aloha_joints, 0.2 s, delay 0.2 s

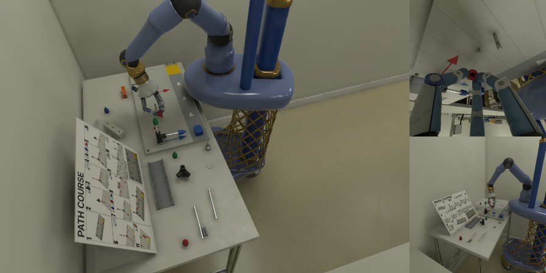R joints -69 45 -48 117 57 67 133, 313 252 75, -39 17 -90, -79 -56 24, 10, tips 0 -28 146, 5 2 147, -5 1 147. Torso joints 563. Base. Camera 69 1065 868, 4 -64 -77, -100 -5 -1
[-1.211, 0.781, -0.842, 2.035, 0.986, 1.176, 2.313, 0.07, 0.000, -0.028, 0.146, 0.005, 0.002, 0.147, -0.005, 0.001, 0.147, 0.563, 0.000, 0.000, 0.000]

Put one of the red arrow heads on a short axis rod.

[-1.221, 0.761, -0.836, 2.077, 1.006, 1.140, 2.279, 0.08, 0.000, -0.020, 0.143, -0.009, -0.005, 0.138, 0.009, -0.005, 0.139, 0.563, 0.000, 0.000, 0.000]
